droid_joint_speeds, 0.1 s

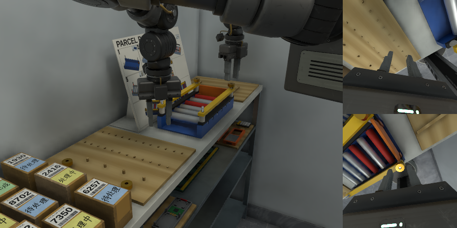R joints 115 9 -122 113 -56 13 -166, 456 -88 953, 0 0 -100, -5 -100 0, 38. L joints 107 49 -119 130 -70 -2 -46, 404 322 914, 0 0 -100, -55 -83 0, 38. Torso joints 729. Camera -162 825 1247, 66 -64 -38, -70 -72 0

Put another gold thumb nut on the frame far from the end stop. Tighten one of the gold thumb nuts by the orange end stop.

[0.00, 0.00, 0.00, 0.00, 0.00, 0.00, 0.00, 0.65, 0.03, 0.77, -0.09, 0.08, -0.13, -0.14, 0.49, 0.66, 0.001]
